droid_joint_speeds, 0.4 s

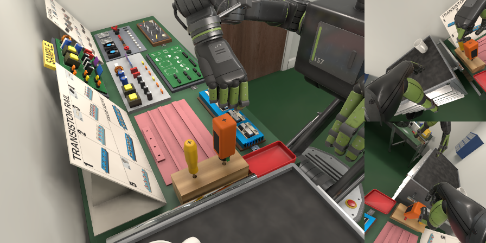R joints 109 1 -76 42 116 -84 -38, 543 72 1064, 0 0 -100, 8 100 0, 7, tips 18 31 106, 18 63 108, 7 43 74, -10 40 66, -21 39 59. L joints 102 50 -46 98 76 -115 39, 458 289 1124, 0 0 -100, -100 0 0, 96, tips 15 12 123, 21 -106 124, 4 -106 125, -13 -107 122, -28 -104 102. Torso joints 275. Base. Camera 814 425 1431, -30 -67 -68, -87 49 -10

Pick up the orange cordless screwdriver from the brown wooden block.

[0.00, 0.00, 0.00, 0.00, 0.00, 0.00, 0.00, 0.14, -0.004, -0.098, 0.044, 0.001, 0.096, 0.044, -0.009, 0.136, 0.129, -0.012, 0.104, 0.141, -0.007, 0.058, 0.119, 0.00, 0.00, 0.00, 0.00, 0.00, 0.00, 0.00, 0.00, 0.000, 0.000, 0.000, 0.000, 0.000, 0.000, 0.000, 0.000, 0.000, 0.000, 0.000, 0.000, 0.000, 0.000, 0.000, 0.000, 0.000, 0.000, 0.000]
